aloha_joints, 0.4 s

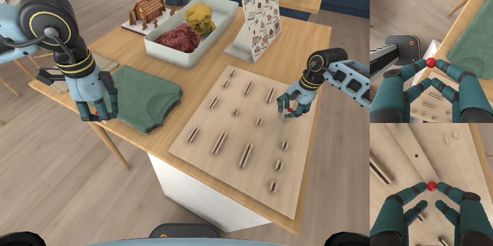R joints 71 55 -78 70 -99 83 -15, 544 -396 62, 0 0 -100, -87 -49 0, 16, tips 19 -15 131, 19 17 131, -19 15 131, -19 -15 131. L joints 107 58 -92 122 -77 95 64, 393 196 241, 0 0 -100, 100 0 0, 12, tips 19 13 131, 19 -15 131, -19 -7 128, -19 7 128. Torso joints 731. Base. Head 0 55. Camera 126 -1 580, 57 0 -82, 0 -100 0
[1.865, 1.019, -1.612, 2.126, -1.336, 1.666, 1.114, 0.11, 0.019, 0.013, 0.131, 0.019, -0.015, 0.131, -0.019, -0.007, 0.128, -0.019, 0.007, 0.128, 1.236, 0.963, -1.357, 1.229, -1.732, 1.441, -0.260, 0.14, 0.019, -0.015, 0.131, 0.019, 0.017, 0.131, -0.019, 0.015, 0.131, -0.019, -0.015, 0.131, 0.731, 0.000, 0.000, 0.000, 0.001, 0.961]

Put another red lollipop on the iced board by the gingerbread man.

[1.865, 1.019, -1.612, 2.126, -1.336, 1.666, 1.114, 0.00, 0.019, 0.007, 0.128, 0.019, -0.003, 0.126, -0.019, -0.005, 0.127, -0.019, 0.004, 0.127, 1.236, 0.963, -1.357, 1.229, -1.732, 1.442, -0.260, 0.00, 0.019, -0.008, 0.128, 0.019, 0.006, 0.127, -0.019, 0.005, 0.127, -0.019, -0.005, 0.127, 0.731, 0.000, 0.000, 0.000, 0.000, 0.961]
